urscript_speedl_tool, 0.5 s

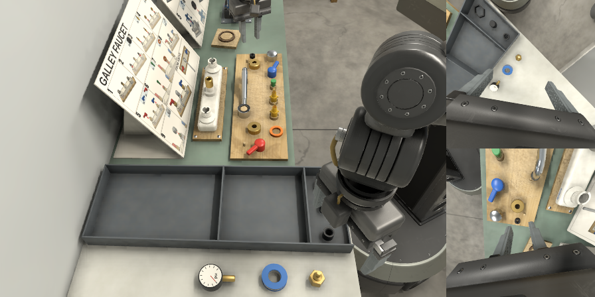R 37 655 948, 0 100 0, -94 0 -33, 34. L 147 522 242, 0 100 0, 43 0 -90, 110. Camera 761, -5 78 62, 100 7 0

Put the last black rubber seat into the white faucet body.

speedl(in_tool([-0.024, -0.021, 0.088, 0.00, 0.01, 0.13]), a=5) # right
rq_move(177) # right
speedl(in_tool([0.000, 0.000, 0.000, 0.00, 0.00, 0.00]), a=5) # left
rq_move(0) # left
